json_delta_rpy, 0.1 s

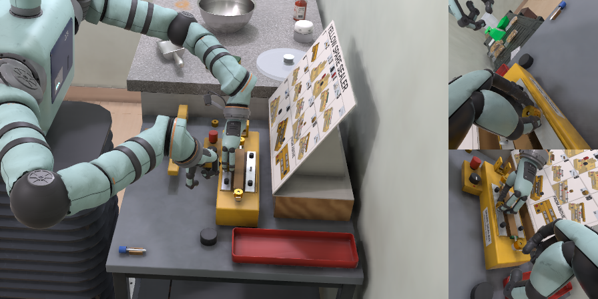R 440 -204 951, 1 0 -100, 71 70 1, 14, tips 14 20 91, 15 58 92, 6 36 62. L 494 -44 879, 0 0 -100, 3 100 0, 11, tips 15 -28 104, 19 -53 106, 3 -50 105. Base. Camera 491 -1170 1769, -1 80 -60, 100 4 4

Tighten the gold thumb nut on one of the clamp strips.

{"left": {"rotation": {"roll": 0.0, "pitch": 0.1, "yaw": -3.7}, "grip": 0.01, "index": {"index_x": 0.0, "index_y": 1.2, "index_z": -0.4}}}
